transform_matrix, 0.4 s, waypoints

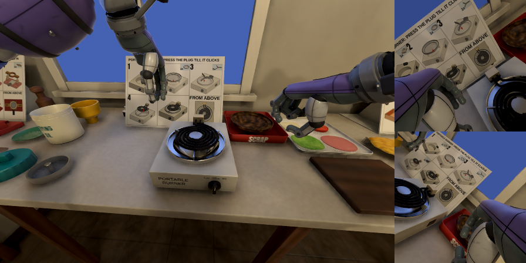R 492 -177 141, 19 8 -98, 91 36 21, 8, tips 17 30 106, 18 64 108, 6 44 74, -10 40 66. L 548 130 191, -20 -1 -98, -98 3 20, 36, tips 15 -21 124, 23 -72 126, 6 -72 125, -10 -40 66. Base. Head 3 33. Camera 219 5 298, 84 5 -54, 6 -100 0
right matrix: -0.368 0.910 0.193 0.492 0.930 0.359 0.080 -0.177 0.004 0.209 -0.978 0.141; gripper: 0.008; thumb: 0.017 0.030 0.106; index: 0.018 0.064 0.108; middle: 0.006 0.044 0.074; ring: -0.010 0.040 0.066
left matrix: -0.025 -0.979 -0.203 0.548 -1.000 0.028 -0.009 0.130 0.015 0.203 -0.979 0.191; gripper: 0.036; thumb: 0.015 -0.021 0.124; index: 0.023 -0.072 0.126; middle: 0.006 -0.072 0.125; ring: -0.010 -0.040 0.066
base: 0.000 0.000 0.000
head: 0.059 0.572

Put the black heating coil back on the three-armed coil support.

right matrix: -0.367 0.910 0.192 0.492 0.930 0.359 0.079 -0.177 0.003 0.208 -0.978 0.141; gripper: 0.009; thumb: 0.017 0.029 0.106; index: 0.017 0.063 0.108; ring: -0.010 0.040 0.065
left matrix: -0.026 -0.977 -0.212 0.527 -1.000 0.028 -0.008 0.156 0.014 0.211 -0.977 0.199
